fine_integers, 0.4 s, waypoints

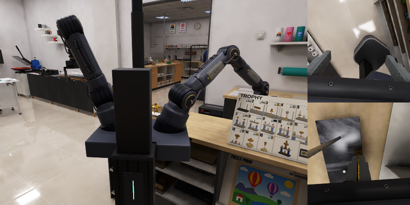R 287 -696 932, -4 -9 -99, -94 35 0, 2. L 278 439 1184, 0 0 -100, 50 -86 0, 110. Base. Camera -844 -136 1361, 96 8 -27, 8 -100 0
28732,-69576,93227,17493,-25074,881,200,27791,43901,118406,-30325,-8165,-22,11000,0,0,0

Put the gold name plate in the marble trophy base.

28873,-69675,92661,17620,-25033,769,4,27785,43870,118421,-30335,-8168,-23,11000,-1,-11,5
